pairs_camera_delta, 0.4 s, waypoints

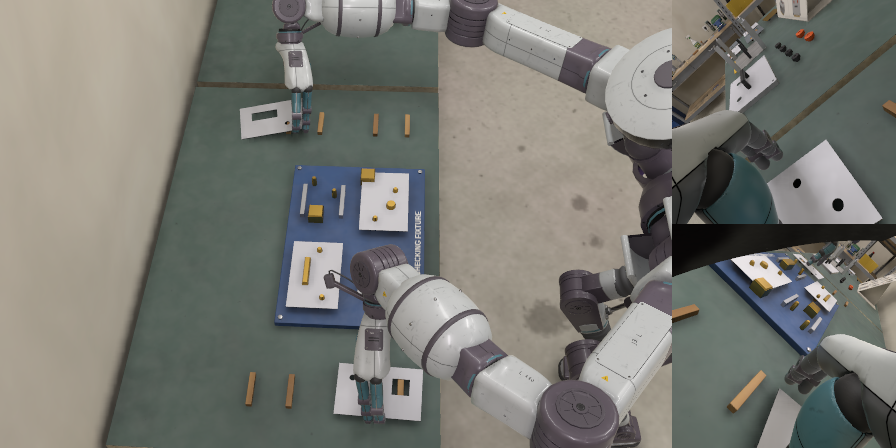R -93 -298 2042, -6 62 78, 12 78 -61, 119, tips 21 -14 152, 30 130 154, 5 130 155. L 77 310 1573, 14 61 78, 11 -79 60, 119, tips 22 14 152, 30 -130 153, 6 -130 155. Base. Camera 2342, -4 -60 -80

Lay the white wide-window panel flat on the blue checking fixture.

R: position x=+2 y=+16 z=+21 thumb thumb_x=+0 thumb_y=+1 thumb_z=+0 index index_x=+0 index_y=+0 index_z=+0 middle middle_x=+0 middle_y=+0 middle_z=+0 | L: position x=+0 y=+0 z=+0 index index_x=+0 index_y=+0 index_z=+1 middle middle_x=+0 middle_y=-1 middle_z=+0 | base forward=+0 left=+0 turn_left=+0.0
